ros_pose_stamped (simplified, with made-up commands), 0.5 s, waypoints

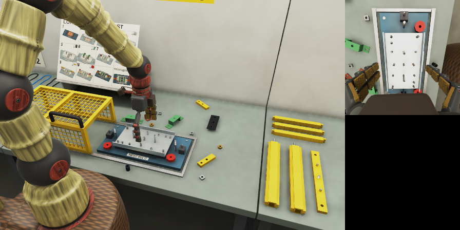R 411 -131 911, -1 0 -100, -100 1 1, 132. Camera -364 -461 1603, 77 22 -60, 25 -97 -2
pose: {position: {x: 0.4114, y: -0.1307, z: 0.9107}, orientation: {x: 0.702, y: -0.712, z: -0.001, w: 0.003}}
gripper: {position: 0.1320}

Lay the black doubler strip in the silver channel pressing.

pose: {position: {x: 0.4965, y: -0.2174, z: 0.9229}, orientation: {x: 0.862, y: -0.506, z: -0.004, w: 0.003}}
gripper: {position: 0.0874}
